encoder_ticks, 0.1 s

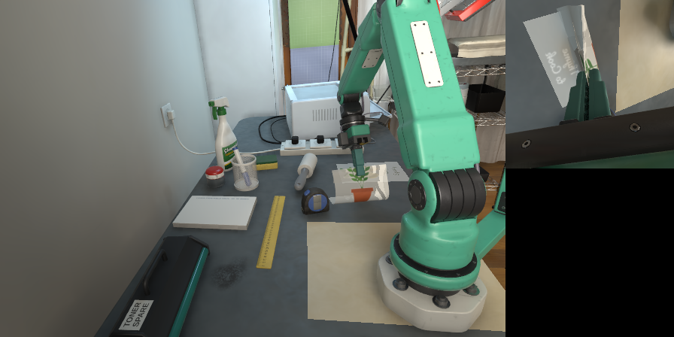R joints 32 30 105 75 90, 293 -186 91, -42 27 -87, -73 47 50, 2. Camera -189 483 490, 76 -50 -42, -58 -81 -9
2417,2388,3241,2904,3074,2

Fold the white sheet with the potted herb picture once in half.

2416,2477,3170,2923,3075,3
